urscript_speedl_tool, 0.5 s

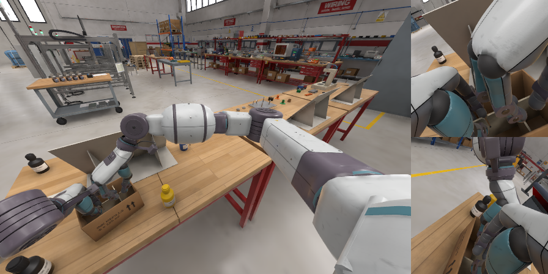R -308 438 293, -8 100 -1, -72 -6 -69, 9, tips 22 43 153, 30 73 154, 6 73 155. L -385 479 255, 10 98 18, 74 5 -67, 9, tips 21 -44 153, 30 -73 154, 6 -73 154. Base. Head -34 34. Camera 1410, 0 57 82, 100 0 0

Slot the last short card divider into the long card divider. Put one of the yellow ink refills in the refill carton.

speedl(in_tool([0.013, -0.111, -0.097, 0.08, 0.05, 0.16]), a=5) # right
rq_move(234) # right
set_thumb([0.000, 0.000, 0.000]) # right
set_index([0.000, 0.000, 0.000]) # right
set_middle([0.000, 0.000, 0.000]) # right
speedl(in_tool([0.007, -0.001, -0.054, 0.00, 0.00, 0.00]), a=5) # left
rq_move(235) # left
set_thumb([0.000, 0.000, 0.000]) # left
set_index([0.000, 0.000, 0.000]) # left
set_middle([0.000, 0.000, 0.000]) # left
set_base([0.000, 0.000, 0.000])
set_head([0.00, 0.00])
